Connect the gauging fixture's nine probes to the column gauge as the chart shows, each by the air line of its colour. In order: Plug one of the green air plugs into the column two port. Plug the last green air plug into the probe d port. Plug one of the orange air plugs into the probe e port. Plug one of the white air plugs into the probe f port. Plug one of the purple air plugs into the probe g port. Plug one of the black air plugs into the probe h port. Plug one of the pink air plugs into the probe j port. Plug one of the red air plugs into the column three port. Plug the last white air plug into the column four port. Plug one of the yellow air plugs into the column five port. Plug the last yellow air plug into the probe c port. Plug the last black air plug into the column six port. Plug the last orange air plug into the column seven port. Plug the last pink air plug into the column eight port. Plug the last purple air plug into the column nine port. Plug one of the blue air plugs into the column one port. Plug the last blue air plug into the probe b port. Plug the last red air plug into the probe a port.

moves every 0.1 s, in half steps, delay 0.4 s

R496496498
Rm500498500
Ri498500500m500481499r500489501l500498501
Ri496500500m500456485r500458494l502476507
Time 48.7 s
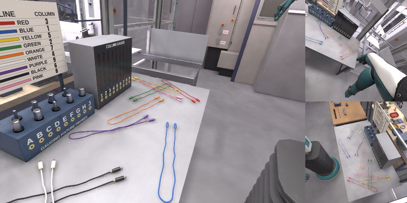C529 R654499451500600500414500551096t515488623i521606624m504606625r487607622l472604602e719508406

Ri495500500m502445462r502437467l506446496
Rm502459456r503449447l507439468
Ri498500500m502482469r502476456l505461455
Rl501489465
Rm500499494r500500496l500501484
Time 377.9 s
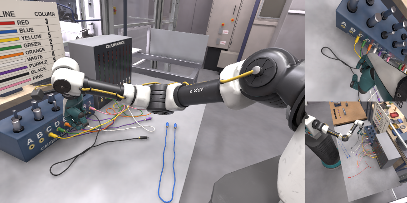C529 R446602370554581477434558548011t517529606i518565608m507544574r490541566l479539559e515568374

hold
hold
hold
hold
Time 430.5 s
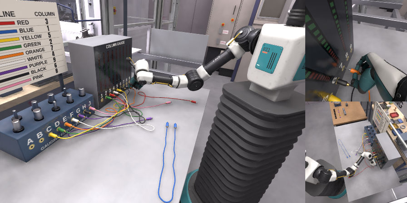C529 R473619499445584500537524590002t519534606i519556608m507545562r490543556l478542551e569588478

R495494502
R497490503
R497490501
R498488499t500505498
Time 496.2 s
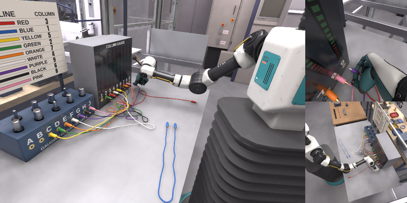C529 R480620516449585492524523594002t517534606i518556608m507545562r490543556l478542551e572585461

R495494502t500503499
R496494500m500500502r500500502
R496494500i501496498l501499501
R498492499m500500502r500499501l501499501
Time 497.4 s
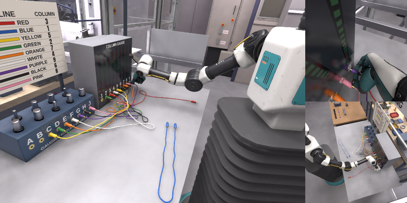C529 R475618518449585492524523594002t516534607i519557608m507545566r490542558l479541553e565581460

Rr500501499
hold
hold
R497494497
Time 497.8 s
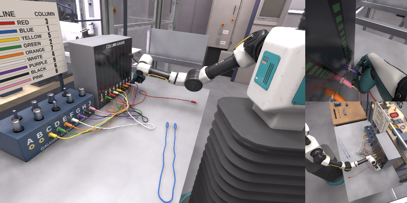C529 R475617518449586492524523594002t516534607i519557608m507544563r490542557l478542551e565581460

R494492498
hold
R494492498
hold
hold
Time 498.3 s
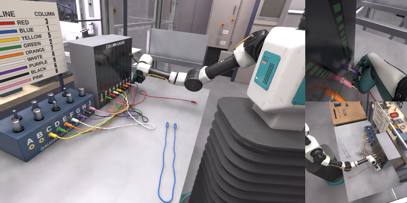C529 R475617518449586492524523594002t516534607i518557608m507544563r490543556l478541551e565581460

R498494495
hold
hold
hold
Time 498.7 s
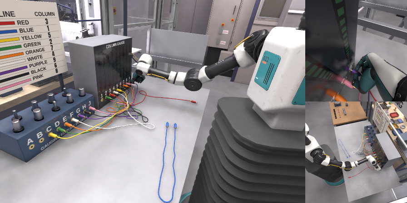C529 R474617519449586492524523594002t516534607i519557608m507544563r490543556l478541551e564580460

R497494497
R495492496
R493492497
hold
hold
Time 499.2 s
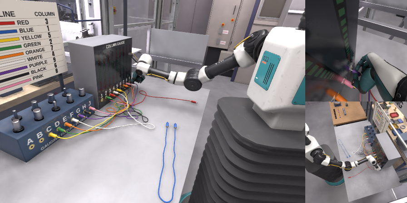C529 R474617519449586492524523594002t516534607i519557608m507544563r490543556l478541551e564580459

hold
hold
R500494494t502506497i501494497
R502494494t501502499i501498499
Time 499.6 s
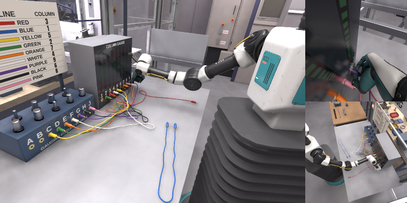C529 R474617519449586492524523594002t516534607i518557608m507544563r490543556l478541551e563579459

R504496495t500499500i500501500
R507496494t500496501i500503500
R510496496t499494501i499505499
R512496496t499496500i499506500m500500501
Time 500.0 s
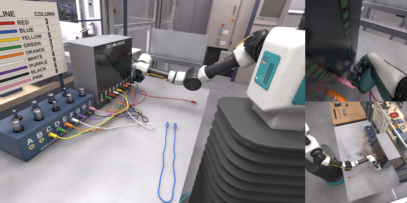C529 R473617519449585492524523594002t516534607i518557608m507544563r490543556l478541551e563579459

Rt500499499i499504500m500499505r500500503l500499501
Rt501501499m500498507r500498506l501498505
Rm500499507r500496505l501499504
Rm499500506r500498505l500499503
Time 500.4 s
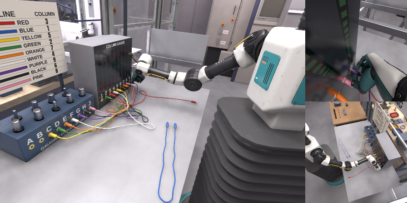C529 R474617518449585492524523594007t517530608i518560608m507544563r490543556l478541551e564580460

Rr500501503l500500502
Rr500501503
Rm500501501r500500502l500500502
R503498497
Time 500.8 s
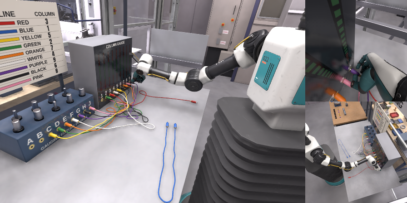C529 R475617518449585492524523594009t517530607i518564608m507543570r490541561l479540555e565581460

R502500494r500499501l500500502
R503502493m500500501
R501502492
Rl501500501
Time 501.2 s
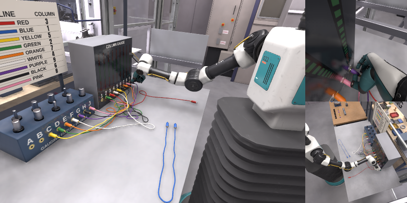C529 R475617518449585492524523594009t517530607i517565608m506543573r490541565l478540557e565581460

R502498496
hold
hold
R501496498t501505500i501495500
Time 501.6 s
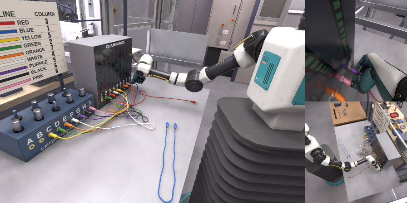C529 R475618517449585492524523594009t517530607i517565608m506543574r490540566l478540559e566581460

hold
Ri500495500
Rt500497500i501494500
hold
Rt500504497i501494496m500500499r500500499l500500499
Rt501513493i502489492m500500497r500500497l500500497
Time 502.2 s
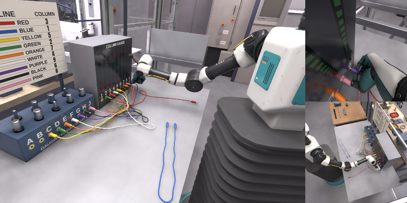C529 R475618517449585492524523594005t518533607i518561608m506543574r490540566l479540559e565581459

Rt502516491i503487490
Rt502514493m500500497r500500497
Rt502516492i504483489m500500497r500500497l501501498
Ri504482488m500500497l501501498
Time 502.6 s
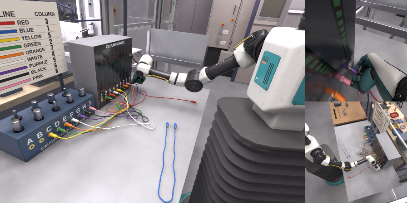C529 R475618518449585492524523594004t518531606i519557608m506543574r490540566l479540559e565581459

R502492496t501516492m500500497r500500497l500501498
Rm500500497r500500497l500500498
hold
Rm500500497r499501498l500500498
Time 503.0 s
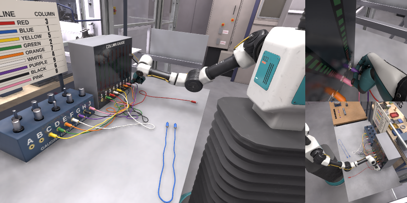C529 R475618517449585492524523594000t518535605i518557608m506544570r491540562l479540556e565581459

hold
hold
R499492497m500501498r500501499l500501499
R494492498
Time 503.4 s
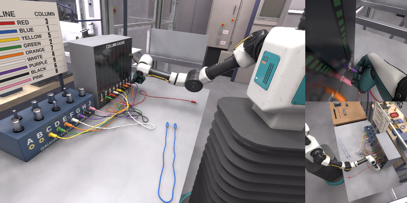C529 R475618517449586492524524594000t518536605i518557608m506544567r491540559l479540553e565581459

R492490499
R488490497r500501499
R485490500
R481490499
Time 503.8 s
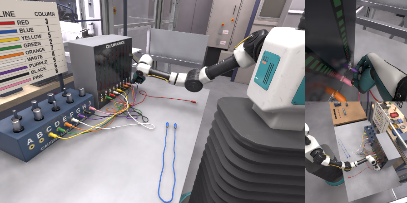C529 R475618517449586492524524594000t518536605i518558608m506544564r490541557l478541552e565581459

R481488499
R486488497
R495490496
R503494497
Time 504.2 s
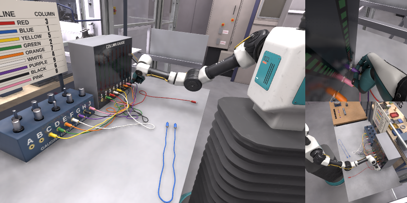C529 R474618518449586492525524594000t517536605i518558608m506545563r490542556l478542551e564580459

R504494495
hold
hold
R500494496t501511495i503485490r500501500
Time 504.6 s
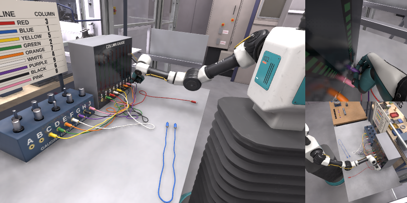C529 R473618518449586492525524594000t517536605i518558609m506545563r490542556l478542551e563579459

R499494497t500504498i501494497
R499492497t500499500i500501500r500499500
R502488496t500497501i499503500r500499500
R507480494t500495501i499504500
R511472489t500493501i499506499m500499505r500500503l500499501
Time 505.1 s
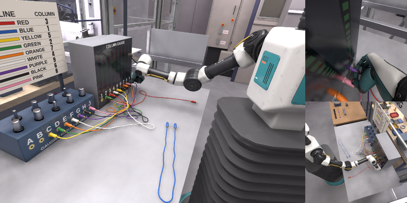C529 R474618518449586492524524594000t518536605i519558609m506545563r490542556l478542551e564580459

R508452471500508496500t500496500i500505498m500498507r500499504l501498505
R502436449499514493500t500498500m500499508r500499507l500499504
R494432441499516491500i500500499m500500506l500499503
R495446450499512493500i500499500m500501504r500500504l500500502
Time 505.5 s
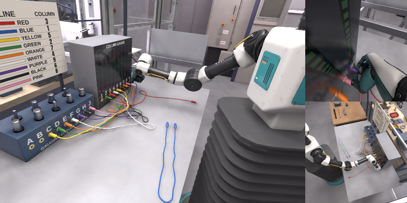C529 R474615517448585492524523594007t517532606i518563609m506545563r490542556l478542551e564580459

R497468471500508496500
R501486487r500500502l500500502
Ri500499500m500500501
Rl500500502
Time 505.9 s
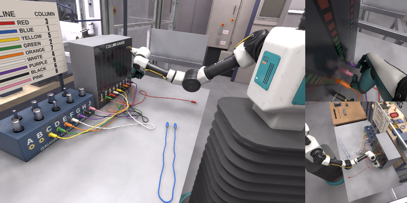C529 R474605509452587496533523592011t517529606i517566607m506543572r490540563l478540556e561580456

hold
hold
Rl501499501
R501498498
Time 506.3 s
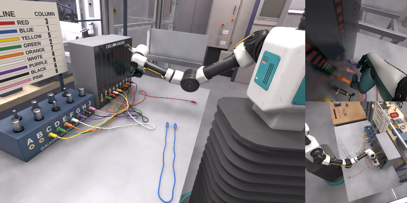C529 R473603507453588497535522591011t517529606i518565607m506544574r490541565l478540558e558579453

hold
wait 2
B500501499
B500504496
B500511489
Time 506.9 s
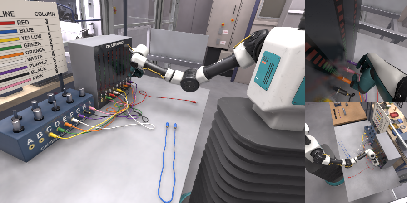C529 R473603507453588496535523591010t517529606i518565607m506543574r490540566l479539560e558579453

B499520481
B499529474
B499537467
B499545459
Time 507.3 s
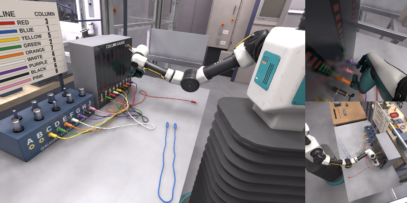C529 R474603507453588497536523591010t517529606i518565607m506543574r490540566l479539560e559579453

B499551453
B499556449
B500561444
B500565440
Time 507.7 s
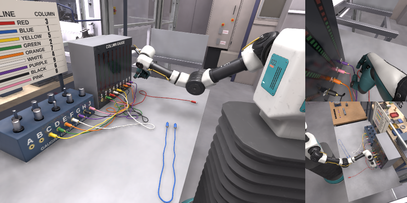C529 R486603505452588501543523587010t517529606i518565607m506543574r490540566l479539560e564579445

B500569436
B500571435
B500572434
B500571435
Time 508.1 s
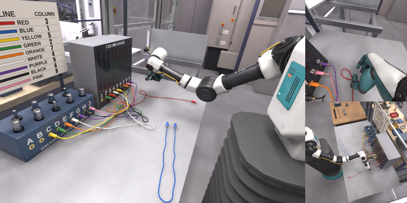C529 R506603499453588508556523580010t517529606i518565607m506543574r490540566l479539560e574579429

B500570436
B500568438
B500563441
B500560444
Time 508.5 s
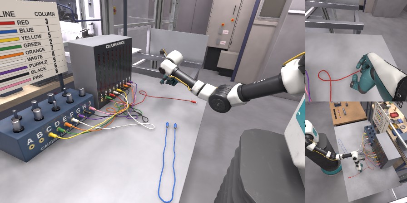C529 R530602487456588517570522567010t517529606i518565607m506543574r490540566l479539560e583579406

B500554450
B499549455
B499542462
B499535468
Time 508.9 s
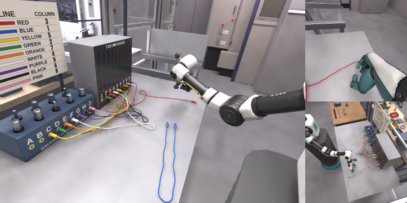C529 R550603473459588525581522554010t517529606i518565607m506543574r490540566l479539560e588579383

B499526476
B499517484
B500509492
hold
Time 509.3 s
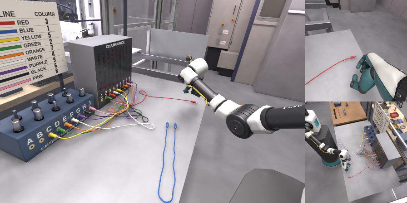C529 R562603460463588530587523543010t517529606i518565607m506543574r490540566l479539560e588579365

hold
hold
hold
R496492490
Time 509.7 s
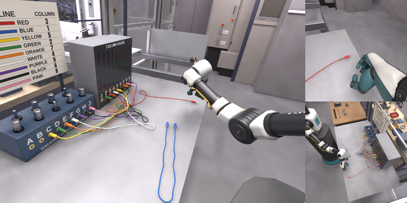C529 R566603456464588531589522539010t517529606i518565607m506543574r490540566l479539560e588579359

R484494476501502498500
R470496457501506498500
R454500433504516495500
R443506418508526492500
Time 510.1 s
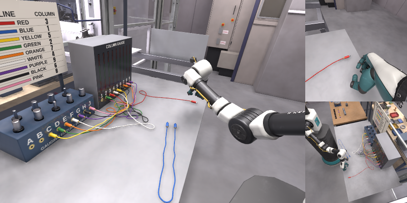C529 R566603457464588531589523539010t517529606i518565607m506543574r490540566l479539560e588579358

R436510409509532489500
R432512407507532488500
R432514407506530490500
R432516407505528489500
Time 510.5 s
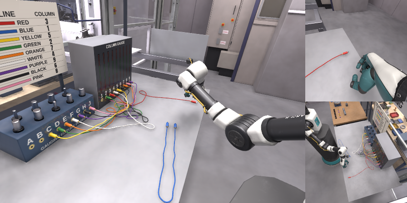C529 R559603448468588535592520533010t517529606i518565607m506543574r490540566l479539560e584582354

R436516409505528489500
R433518410505528489500
R434520412505530489500
R437524418503530486500
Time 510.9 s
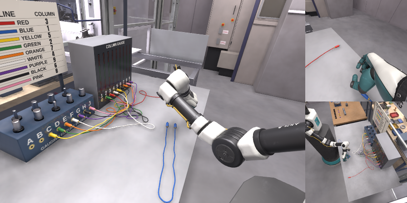C529 R547606430483588545598512514010t517529606i518565607m506543574r490540566l479539560e570587342

R447528435502524490500
R461532454
R479526476500504500500
R492518492
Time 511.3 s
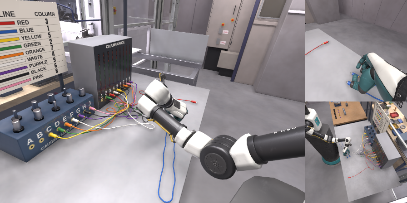C529 R535610413500587549600504494010t517529606i518565607m506543574r490540566l479539560e557586330

R498506499500500500500
hold
hold
hold
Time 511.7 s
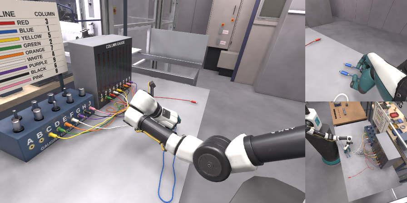C529 R528616406507587550599500486010t517529606i518565607m506543574r490540566l479539560e550583326

R501514520
R501532544
R505542552
R506540539
R504532521
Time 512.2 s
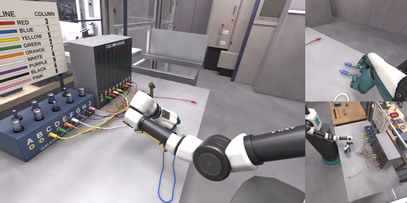C529 R528617406507587549599500486010t517529606i518565607m506543574r490540566l479539560e550583326

R503524508
R503516499
R505510498
R505504498
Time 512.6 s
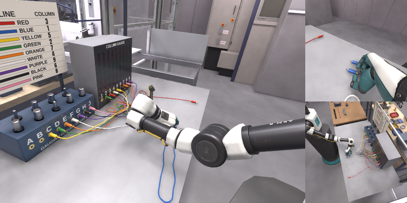C529 R529625415507587549599499486010t517529606i518565607m506543574r490540566l479539560e550578334

Rt500500501
Ri500501501
hold
Rt499500501
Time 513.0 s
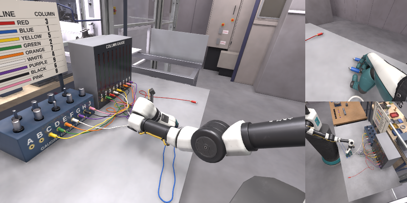C529 R529629416507587550599500486010t518529606i518565607m506543574r490540566l479539560e550577335

Rt499505501i500496501
R508502497
R508502497i500496500
R506500496t499502500i500495500
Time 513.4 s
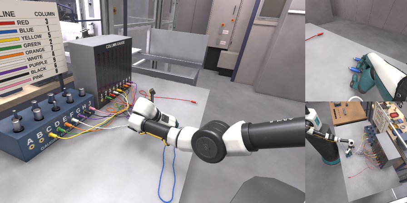C529 R529629416507587550599500486010t518529606i518564607m506543574r490540566l479539560e550577335

Ri500495500
Rt499498500i500498500
R502496496t500503498i501496498m500500499l500500499
R502492496t501508496i502492496m500500497r500500497l500500497
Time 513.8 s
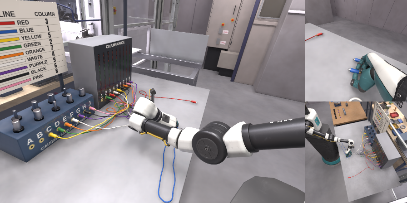C529 R530629416507587550599500486004t518533607i518561607m506543574r490540566l479539560e550578335

R502480496t501512494i502489494l501500497
R500462496t500508496i501493496m500500497r500500497
R500448496t500505498i500496498m500500497r500500497l501501497
R501436498m500500497
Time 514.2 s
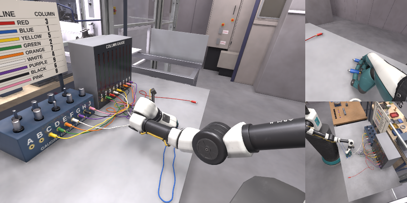C529 R530629416507587549599500486002t518533606i519558607m506543573r490540566l479539559e551578335

R501446498m500500497r500500497l500500498
R501466498m500500497r499500497l500500498
hold
Rm500500497r500501497l500501498
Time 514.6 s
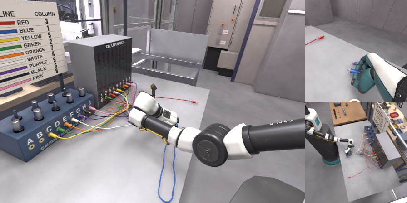C529 R530622416507587549599500486001t518534606i519557607m506544569r491540561l479539555e551579334

hold
R499494497
R498474504500496500500m500501498r499501499l500501499
R500452511500492500500
R502438516500488500500
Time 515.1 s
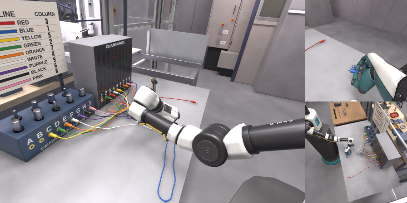C529 R530616416507587549599500486001t518534606i519557607m507544565r490541558l479540552e551579334

R502440516500488500500r500502499
R501458509
hold
hold
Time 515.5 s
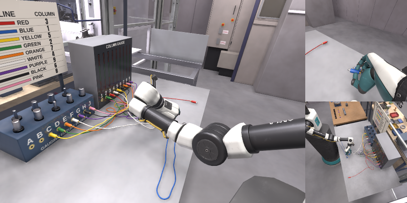C529 R530611418505587549599500490002t518534606i519557607m507545563r490542556l478541551e551579334

hold
R501496498 B500499502
R501496498500498500500 B500495510
B501490522
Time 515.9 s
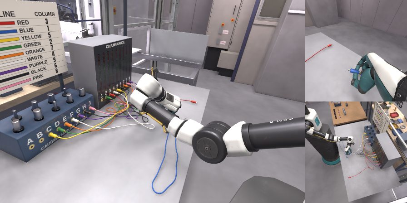C529 R530605420503587549600500494002t518534606i519557607m507545563r490543556l478541551e551578335

B502485534
B503480545
B503475554
B504471563
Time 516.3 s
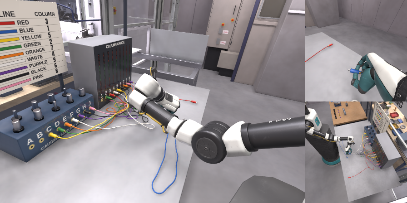C529 R528604419502587550600500497002t518534606i519557607m507545563r490543556l478541551e551578336

B505468570
B505466575
B505464579
B505464580
